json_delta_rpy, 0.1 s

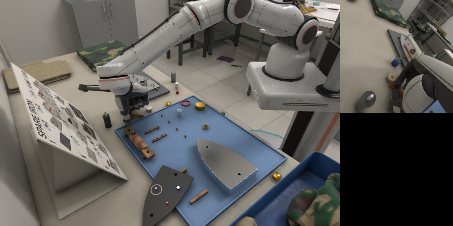R 698 226 -2, 0 0 -100, -4 -100 0, 0, tips 25 54 154, 26 78 156, 9 61 101, -14 57 90, -30 56 81. Base. Camera 475 902 551, 7 -79 -61, -100 -8 -2

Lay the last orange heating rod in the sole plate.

{"arm": {"ring": {"ring_x": 0.0, "ring_y": 0.0, "ring_z": -1.5}}}
